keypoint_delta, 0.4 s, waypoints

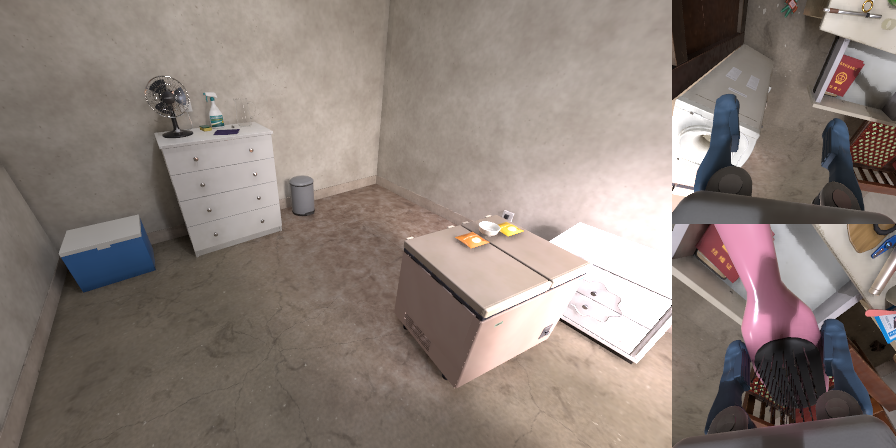R 821 552 -434, 0 100 0, 5 0 -100, 61. L 1103 423 -287, 0 100 0, -84 0 -54, 72. Base. Camera 1457, 0 51 86, 100 0 0

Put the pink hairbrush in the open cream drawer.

R500545500501500484499500516 L500546500 B500500500
